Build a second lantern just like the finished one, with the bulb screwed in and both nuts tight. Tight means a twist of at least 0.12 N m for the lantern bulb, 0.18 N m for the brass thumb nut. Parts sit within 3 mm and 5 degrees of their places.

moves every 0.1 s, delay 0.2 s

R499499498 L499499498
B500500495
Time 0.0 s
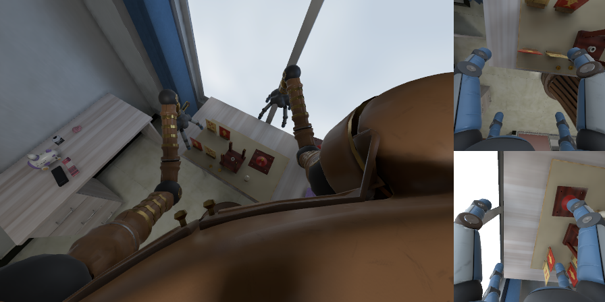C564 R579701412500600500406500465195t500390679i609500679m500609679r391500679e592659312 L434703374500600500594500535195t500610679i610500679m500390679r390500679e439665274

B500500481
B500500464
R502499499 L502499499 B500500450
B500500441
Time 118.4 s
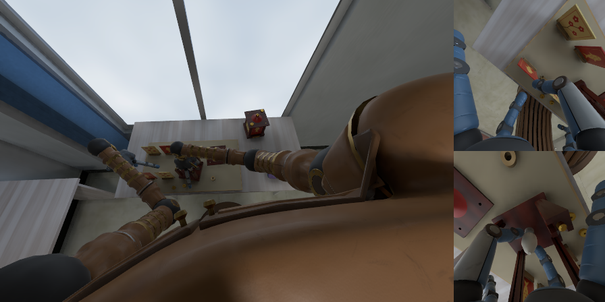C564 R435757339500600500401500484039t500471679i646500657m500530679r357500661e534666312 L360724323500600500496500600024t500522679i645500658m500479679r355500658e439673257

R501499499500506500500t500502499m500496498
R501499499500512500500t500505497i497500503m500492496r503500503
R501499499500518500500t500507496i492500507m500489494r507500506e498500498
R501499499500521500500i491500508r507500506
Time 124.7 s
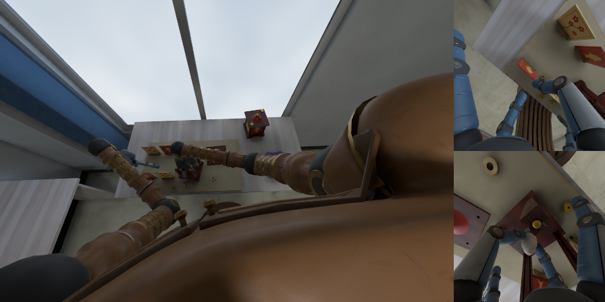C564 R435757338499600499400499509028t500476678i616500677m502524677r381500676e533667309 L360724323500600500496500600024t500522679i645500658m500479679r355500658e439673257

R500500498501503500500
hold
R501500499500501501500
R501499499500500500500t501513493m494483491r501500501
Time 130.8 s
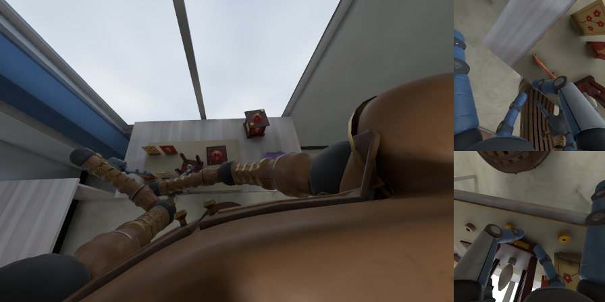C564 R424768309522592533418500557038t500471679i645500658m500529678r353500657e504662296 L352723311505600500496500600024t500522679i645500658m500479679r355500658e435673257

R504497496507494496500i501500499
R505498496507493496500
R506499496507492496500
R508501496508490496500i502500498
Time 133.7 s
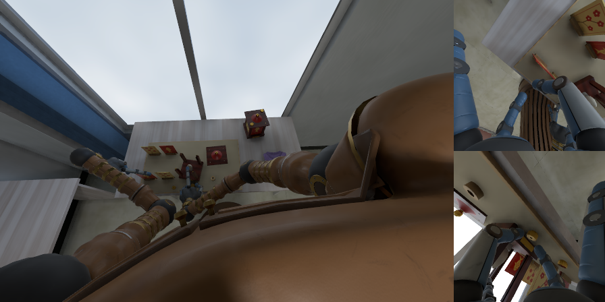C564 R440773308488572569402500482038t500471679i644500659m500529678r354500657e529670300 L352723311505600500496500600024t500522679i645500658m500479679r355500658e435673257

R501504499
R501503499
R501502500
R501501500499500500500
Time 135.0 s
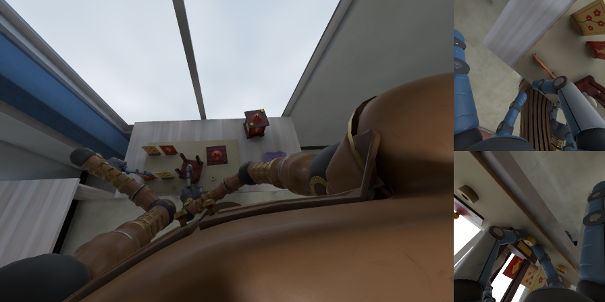C564 R439775309488572568402500482029t500476679i644500659m500524679r351500654e528670299 L352723312505600500496500600024t500522679i645500658m500479679r355500658e435673257

Rm500496500
Rm500496500
Rm501496500
Rm501496500
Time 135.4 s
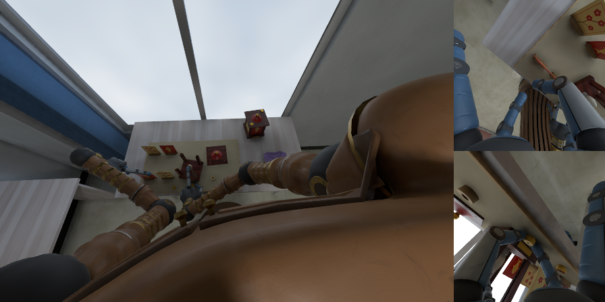C564 R439775309488572568402500482025t500476679i644500659m500521679r350500654e528670299 L352723312505600500496500600024t500522679i645500658m500479679r355500658e435673257

Rm502496500
Rt500502499i502500498m501497498r504500504
R501500500t500506497i500501500m501492495r506500506
Rt500510495i496500503m501486492r507500507
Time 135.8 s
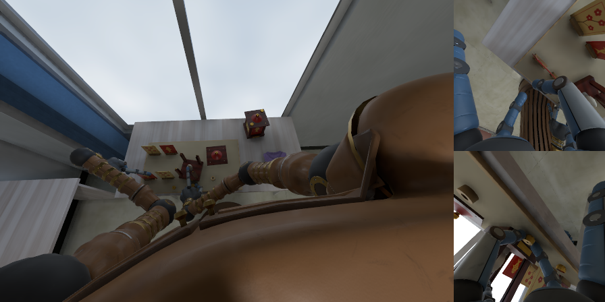C564 R439775308488572568402500482023t500476679i644500659m499518680r350500654e528670299 L352723312505600500496500600024t500522679i645500658m500479679r355500658e435673257

R501499500t500511495i492500506m500485492r507500506
Rt500507497i491500507m500490495r508500507
Rt500505498i494500504m500493496r508500506
Ri498500501m500492496r508500506
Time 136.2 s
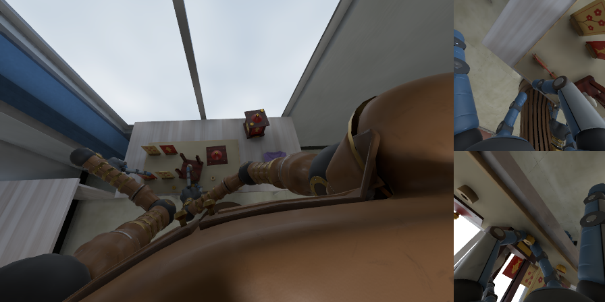C564 R439775308488572568402500482020t500478678i635500667m500517679r358500661e528670299 L352723312505600500496500600024t500522679i645500658m500479679r355500658e435673257

Rr508500506
Ri502500498m500491495r508500505
R502499499t500506497r508500505
Rr505500503
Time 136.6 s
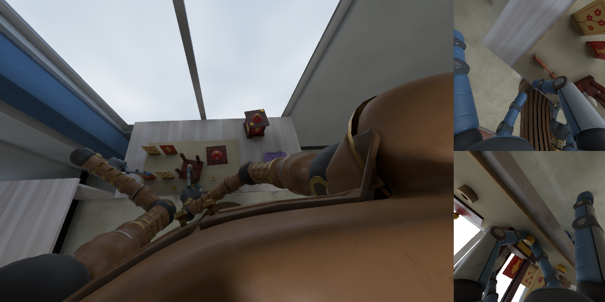C564 R439775309488572568402500482020t500477679i625500673m500517679r367500668e528670299 L352723311505600500496500600024t500522679i645500658m500479679r355500658e435673257

Ri505500497r506500503
Rm500490495r506500503
R501499500
R501497500r505500502
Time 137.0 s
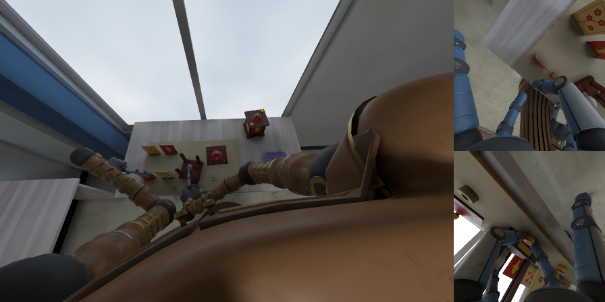C564 R440775308488572568402500482020t500477679i625500674m499517679r376500673e528670299 L352723311505600500496500600024t500522679i645500658m500479679r355500658e435673257

R501495500r505500502
R501493500
R501491500r503500501
R502484499
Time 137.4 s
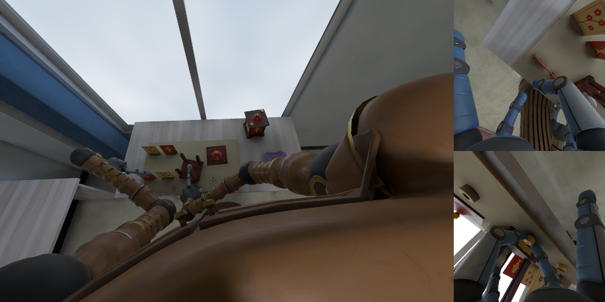C564 R440774309488572568402500482020t500477679i629500671m499517679r382500676e529670300 L352723311505600500496500600024t500522679i645500658m500479679r355500658e435673257

R503476499501501500500
R502468499501502500500
R500463498500503500500t500508496m501489494
R501466498500505500500e500497508
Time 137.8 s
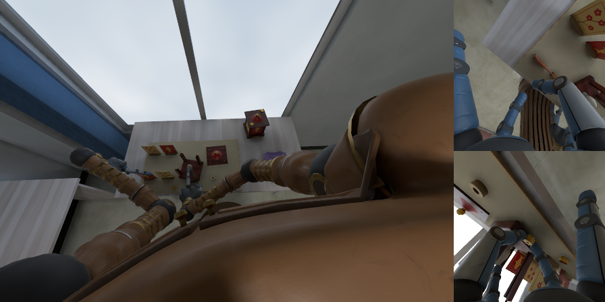C564 R440766308488572568401500483020t500477679i629500671m499517679r384500677e532669304 L352723311505600500496500600024t500522679i645500658m500479679r355500658e435673257

R503472499501506500500
R506481499501507500500
R510489498501509499500
R515494498501512499500
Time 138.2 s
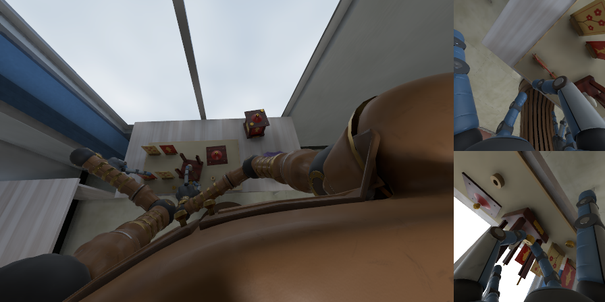C564 R441752308492573568401499490020t500478678i629500671m500517679r384500677e533669306 L352723311505600500496500600024t500522679i645500658m500479679r355500658e435673257

R519496498501514500500
R521497500501515500500
R522498500500515500500
R524500500500514500500
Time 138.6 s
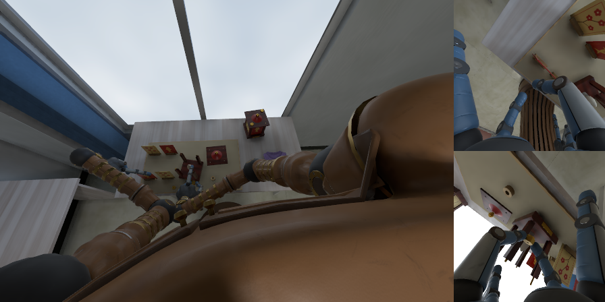C564 R448750307506572569400500508020t500478678i629500671m500517679r384500677e535671300 L352723311505600500496500600024t500522679i645500658m500479679r355500658e435673257

R526501500501514500500
R527503502501515500500
R527504503500514500500
R525504503500512499500
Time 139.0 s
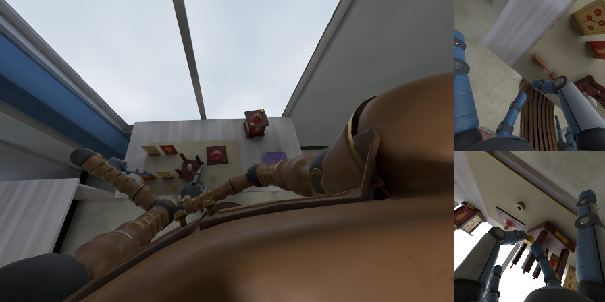C564 R459750308520572566405500530020t500478678i629500671m500517679r384500677e539674295 L352723312505600500496500600024t500522679i645500658m500479679r355500658e435673257

R521505503501509499500
R517511501501505499500
R512518501500502500500
R508526500500501500500
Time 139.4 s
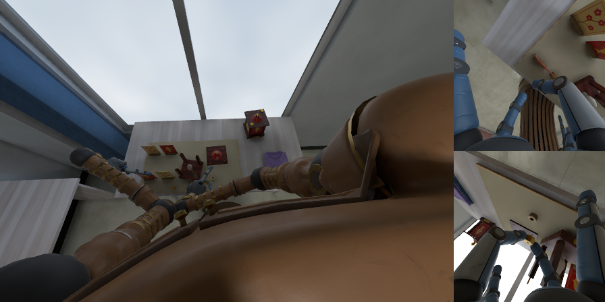C564 R468752309530572562410500544020t500478678i629500671m500517679r384500677e543674294 L352723312505600500496500600024t500522679i645500658m500479679r355500658e435673257

R506531499500501500500m499489494
R506529499
R505524499
R503518499
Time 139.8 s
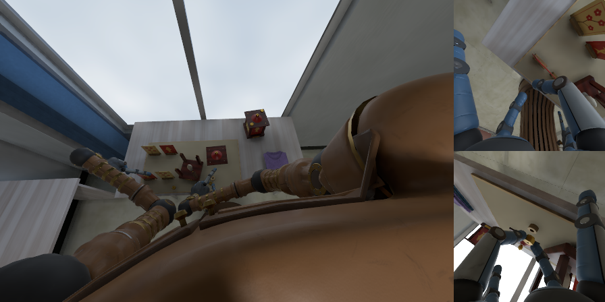C564 R472765309533572562411500546020t500478678i629500671m499517679r384500677e542675289 L352723311505600500496500600024t500522679i645500658m500479679r355500658e435673257

R502512500
R501509499
R501507499
R501505499
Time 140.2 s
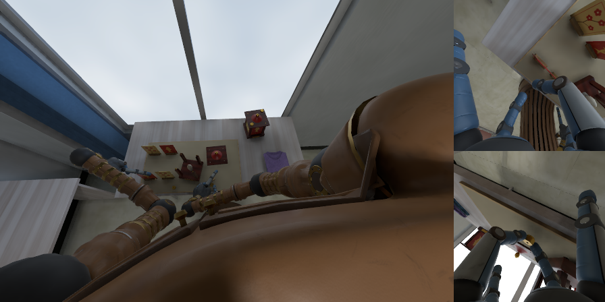C564 R473773309532572562411500546020t500478678i629500671m499517679r384500677e541676287 L352723312505600500496500600024t500522679i645500658m500479679r355500658e435673257

R502503500
hold
hold
hold
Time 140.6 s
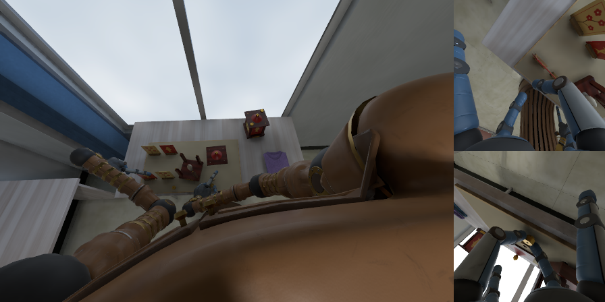C564 R473775309532572562411500546020t500478678i629500671m499517679r384500677e540676286 L352723312505600500496500600024t500522679i645500658m500479679r355500658e435673257

Rm502489494
hold
R501500499
hold
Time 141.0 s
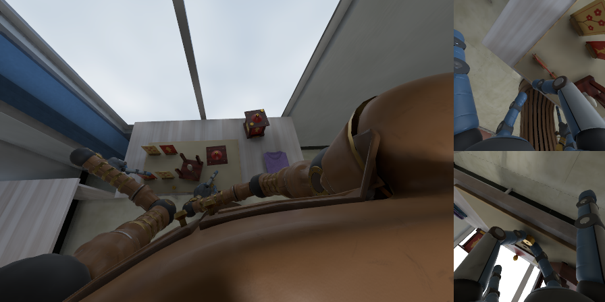C564 R473775309532572562411500546020t500478678i629500671m499517679r384500677e540676286 L352723312505600500496500600024t500522679i645500658m500479679r355500658e435673257

R501500499
hold
R501500499
hold
Rm499489494
hold
Rt500506497m499492496
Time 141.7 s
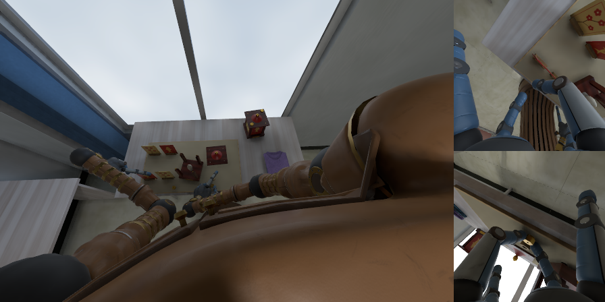C564 R473775309532572562411500546020t500478678i629500671m500517679r384500677e540676286 L352723312505600500496500600024t500522679i645500658m500479679r355500658e435673257

R502499500t500502499m501497499
Rt500499500m501500500
Rt500498500m501501500
Rt500498500m500502499
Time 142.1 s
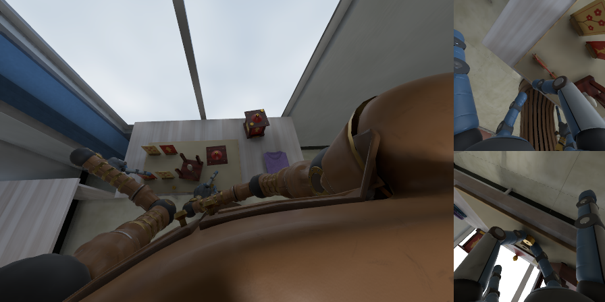C564 R473775309532572562411500546021t500477678i629500671m499518679r384500677e540676286 L352723312505600500496500600024t500522679i645500658m500479679r355500658e435673257

Rt500498499m500502499
Rt500495500i503500498m500507500r494500497
Rt500492500i508500494m500511500r482500491
Rt500495501i511500492r480500489
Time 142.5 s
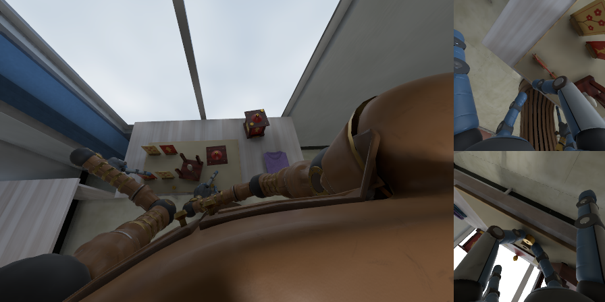C564 R473775309532572562411500546026t500474678i629500671m500520678r384500677e540676286 L352723312505600500496500600024t500522679i645500658m500479679r355500658e435673257

Rt500499500i508500494m500507500r484500490
Rt500501500r487500490
Ri505500496r489500492
R501498500i505500496
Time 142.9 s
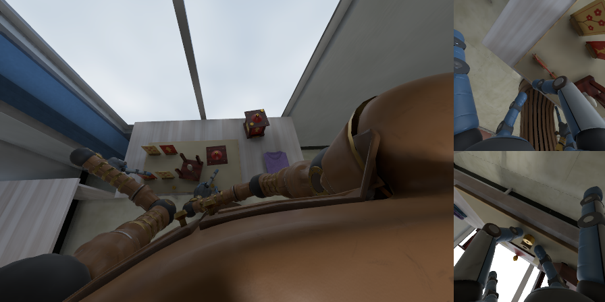C564 R473775309532572562411500546041t500469679i637500665m500530678r364500666e540676286 L352723312505600500496500600024t500522679i645500658m500479679r355500658e435673257

R501497500i505500496r496500497
R501494500i505500495r499500499
R501489500499501501500i504500496e505499510
R502484500497501501500i504500496e508498514
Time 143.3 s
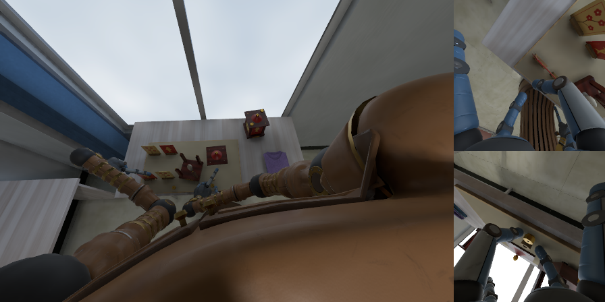C564 R473775309532572562411500546042t500469679i642500662m500531679r355500659e541676286 L352723312505600500496500600024t500522679i645500658m500479679r355500658e435673257

R502478500495501502500 L503500501
R502473501495502503500 L504501503
R502470501494502503500 L504501504
R503469501493503503500 L504501505
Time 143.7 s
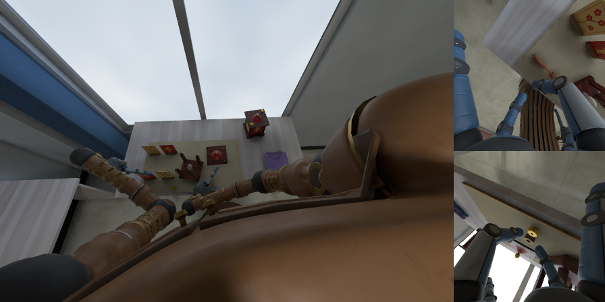C564 R473768309531575558412500547042t500469679i642500661m500531679r354500658e545675292 L352723312505600500496500600024t500522679i645500658m500479679r355500658e435673257

R506470504493503504500 L505502505
R510471507492504504500 L506502505
R515470513491504505500 L507502506
R520468518490505505500 L508502507
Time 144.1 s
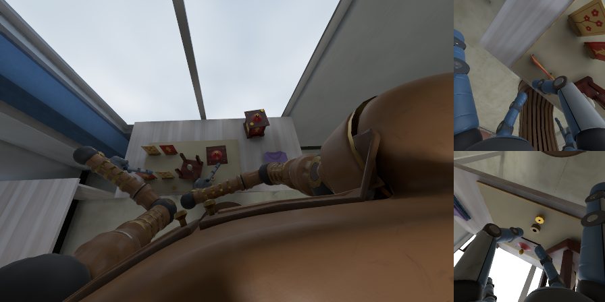C564 R474755310527583549413499549042t500469679i642500661m500531679r354500658e553673301 L353725314505600500496501600024t500522679i645500658m500479679r355500658e435673258

R525468523490505505500 L508503508
R529469525490506506500 L508504508
R531471528490506506500 L508505508
R530473529490506506500 L508506507
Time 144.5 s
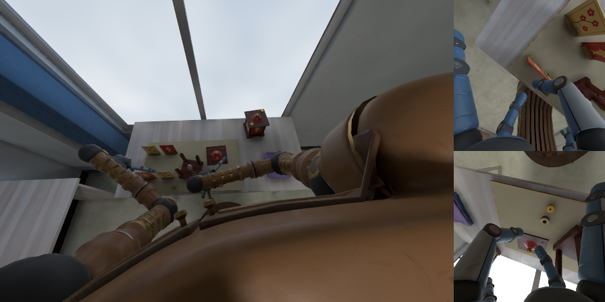C564 R483740318522592533417499556042t500469679i642500661m500531679r354500658e573665313 L356727318505600500496501600024t500522679i645500658m500479679r355500658e436673258

R527476528491505506500 L507507507
R523479525492505506500 L506508507
R519481523494505505500 L505509505
R518483522495505504500 L503510503
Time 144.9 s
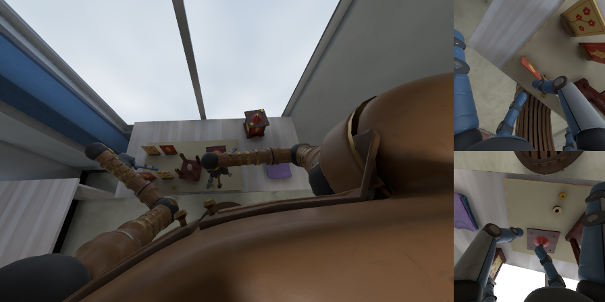C564 R495729329514597518422499562042t500469679i642500661m500531679r354500658e591657317 L359730321505600499496501600024t500522679i645500658m500479679r355500658e437673258

R517484520495504504500 L501510502
R517484520495504504500 L499509501
R516485519495504503500 L499509499
R516486518496504503500 L500509499
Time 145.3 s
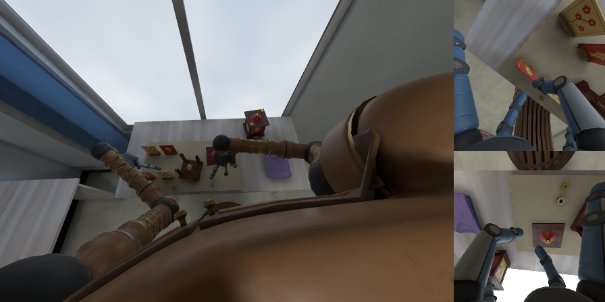C564 R503722338508599509426499567042t500469679i642500661m500531679r354500658e601653316 L360734323505600499496501600024t500522679i645500658m500479679r354500658e437673258

R516489517497503504500 L500508499
R516491517497503504500 L501507499
R515491518497504503500 L500505499
R512492516498503502500 L500504500
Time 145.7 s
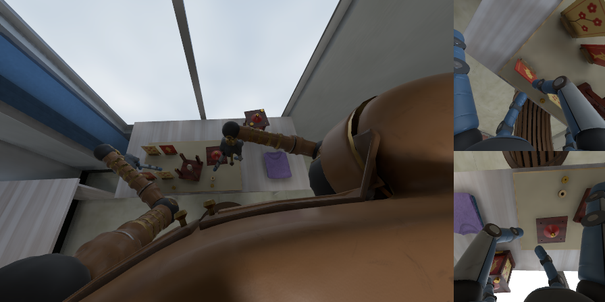C564 R510717346502600503430500571042t500469679i642500661m500531679r354500658e608650314 L360738323505600499496501600024t500522679i645500658m500479679r355500658e437673258

R506495509499502501500
hold
R500500499
hold
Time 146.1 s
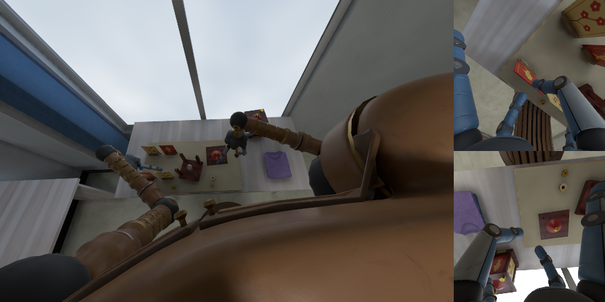C564 R513714352499600500433500574042t500469679i642500661m500531679r354500658e610649313 L360740324505600500496501600024t500522679i645500658m500479679r354500658e437673257

hold
hold
L499500498
R499499499
hold
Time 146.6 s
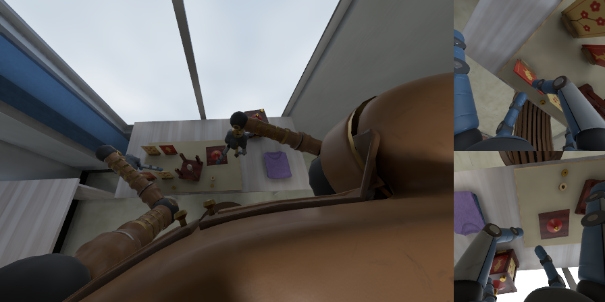C564 R514714352500600500433500574042t500469679i642500661m500531679r354500658e610649313 L359740323505600500496500600024t500522679i645500658m500479679r354500658e437673257

hold
hold
L500502499m500502499
L500506499t500496498i498500502m500508496r502500502
L500509499t500498500i501500500m500503499r499500500
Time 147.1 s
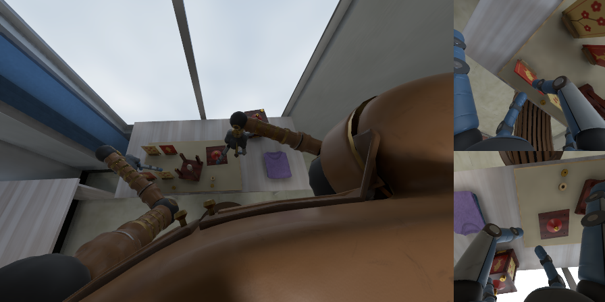C564 R513714352500600500433500574042t500469679i642500661m500531679r354500658e610649313 L359740323505600500496501600023t500522679i645500658m500479679r354500658e437673257

L500510499t500498499i500500501m500504498r500500501
L500510499t500494497i496500504m500509495r504500504
L501509499t500500501i500500499m500498502r500500499
L500508499t500499500i500500499m500501500r500500499
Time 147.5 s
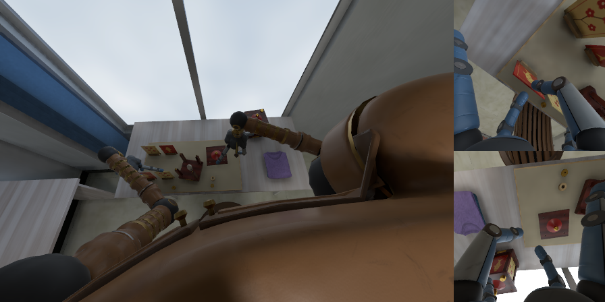C564 R513714352500600500433500574042t500469679i642500661m500531679r354500658e610649313 L359745323505600500496501600014t500518677i644500659m500485676r356500659e436673257

L499506498t500496498i496500503m500506497r504500503
L500503498t500501501i502500498m500496502r498500498
L500501499m500495503
Li504500497r496500497
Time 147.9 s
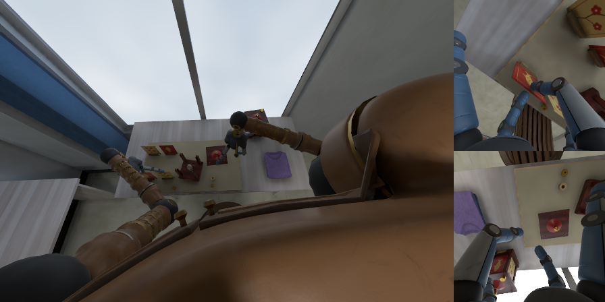C564 R513714352500600500433500574042t500469679i642500661m500531679r354500658e610649313 L359748323505600500496501600007t500515676i642500660m500489675r358500660e436673257

hold
hold
L499500499501500498500
L499500499501500495500
L498500499500499493500
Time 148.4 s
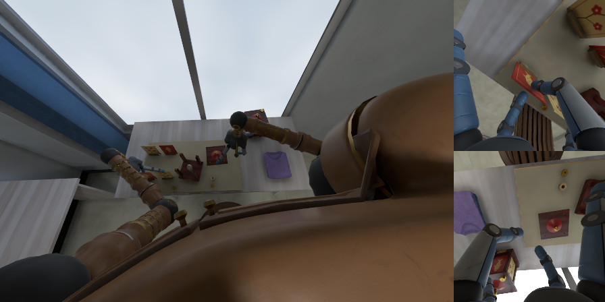C564 R513714352500600500433500574042t500469679i642500661m500531679r354500658e610649313 L359748323505600500496501600017t500519679i646500657m500482679r354500657e436673257

L498500500500499492500
L497500501501500492500
L498500500501500494500
L499500499500500497500
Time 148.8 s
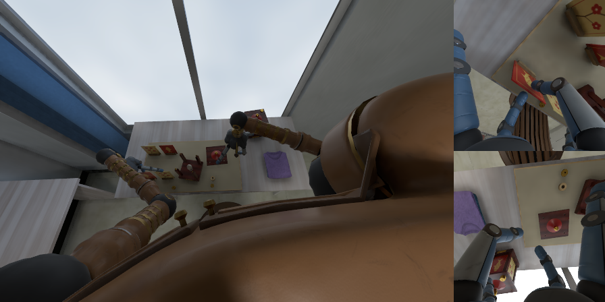C564 R513714352500600500433500574042t500469679i642500661m500531679r354500658e610649313 L359748324515599501495500600017t500519679i646500657m500482679r354500657e434671263

R500500498
hold
hold
R500499499 Lt500497500m500503500
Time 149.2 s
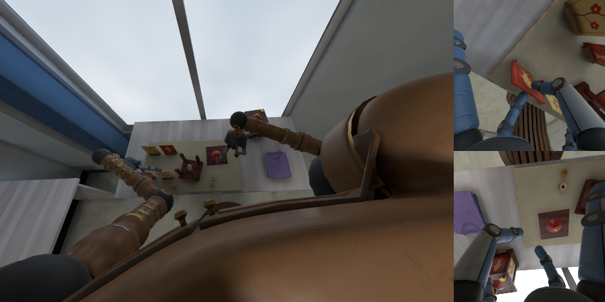C564 R514714352500600500433500574042t500469679i642500661m500531679r354500658e610649313 L359748324521598501495500600017t500519679i646500657m500482679r354500657e431669266

Lt500495500m500505500
Lm500505500
Lt500495500m500506500
Lt500495500m500506500
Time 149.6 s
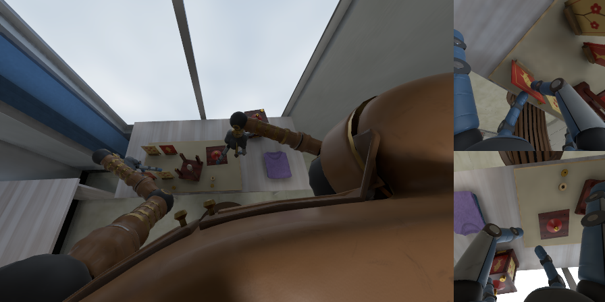C564 R513714352500600500433500574042t500469679i642500661m500531679r354500658e610649313 L359749324521598501495500600013t500516679i646500657m500484679r354500657e431669266

Lt500495500m500506500
Lt500495500m500506499
Lt500498498m500505497
Lt500492495i495500504m500513492r505500504
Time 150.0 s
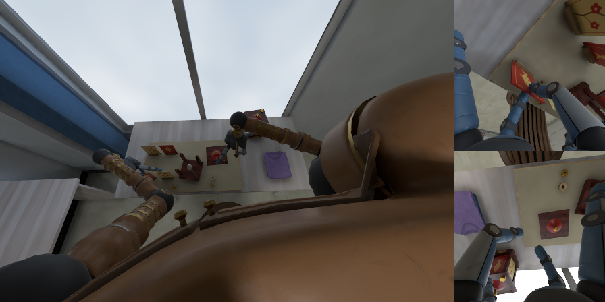C564 R513714352500600500433500574042t500469679i642500661m500531679r354500658e610649313 L359749324521598501495500600001t500511679i646500657m500490680r354500657e431669266

Lt500487491i493500506m500520486r507500506
Lt500485490i492500506m500522485r508500506
Lt500485491i492500506r508500506
Li492500506r508500506
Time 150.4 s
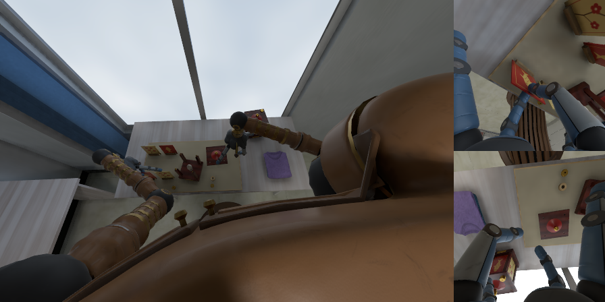C564 R513714352500600500433500574042t500469679i642500661m500531679r354500658e610649313 L359749324521598501495500600000t500509678i642500660m500492679r358500660e431669266

Li492500505r508500505
Li492500505r508500505
L500499499i492500505r508500505
L500496499i492500505r508500505
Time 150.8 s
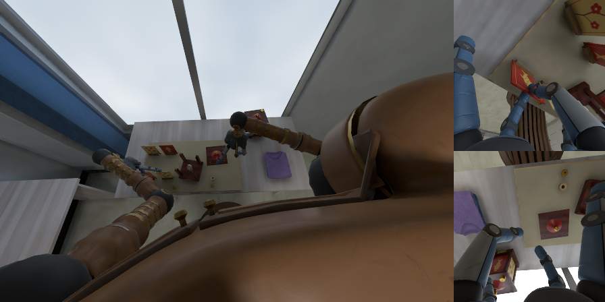C564 R513714352500600500433500574042t500469679i642500661m500531679r354500658e610649313 L359749324521598501495500600000t500509678i633500667m500492678r367500667e431669266

L500492500i492500505m500521486r508500505
L500487500i491500504r509500504
L500483499
L501477499i495500502r505500502
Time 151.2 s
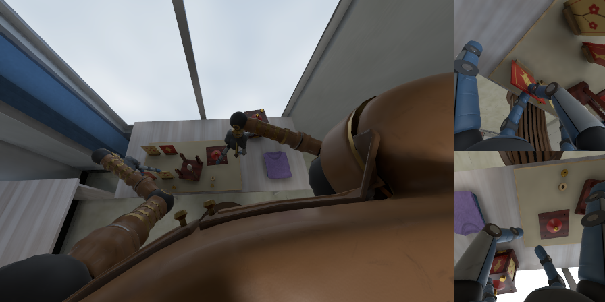C564 R513714352500600500433500574042t500469679i642500661m500531679r354500658e610649313 L359746324520598501495500600000t500509678i622500674m500492678r378500674e432669267

L501470499
L502461498
L503456497
L503461498
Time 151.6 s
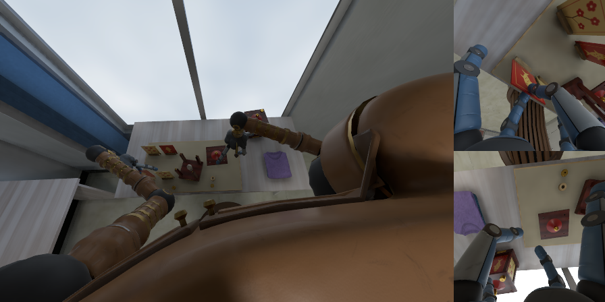C564 R513714352500600500433500574042t500469679i642500661m500531679r354500658e610649313 L359737324520598501495500600000t500509678i616500676m500492678r384500676e433669267

L502469499e504491518
L501472500e514482536
L502470500e523471551
L505468499e525466554
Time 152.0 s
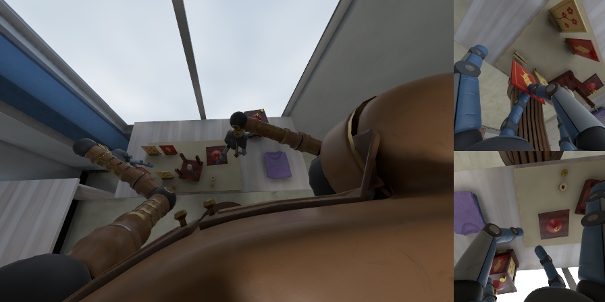C564 R513714352500600500433500574042t500469679i642500661m500531679r354500658e610649313 L360719324520598502495499600000t500509678i616500677m500492678r384500677e437666274

L511471499e524469544
L518477499498502500500e525475531
L528480499498503500500e531477523
L537481500499503500500e540474521
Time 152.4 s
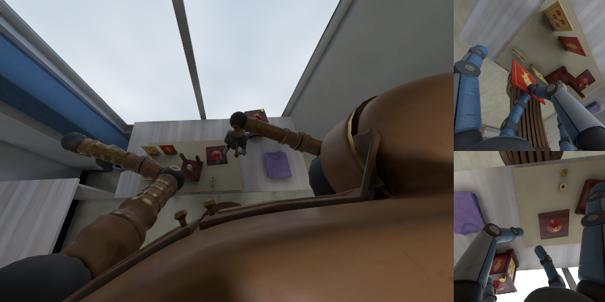C564 R513714352500600500433500574042t500469679i642500661m500531679r354500658e610649313 L363706323520598502495499600000t500509678i616500677m500492678r384500677e448653291

L544483501499504500500e548469521
L548486499498505500500e551464519
L549491499498505499500e552460517
L548496500499504499500e550456515
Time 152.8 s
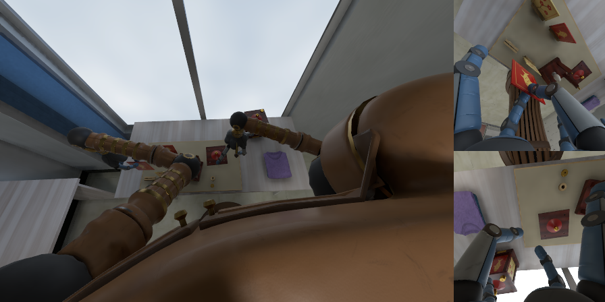C564 R513714352500600500433500574042t500469679i642500661m500531679r354500658e610649313 L380699324520598501500499600000t500509678i616500677m500492678r384500677e469641300

L547498501499504499500e548452513
L547498500498504500500e545448511
L547498500498505500500e542459501
L546499500499505500500e539477487
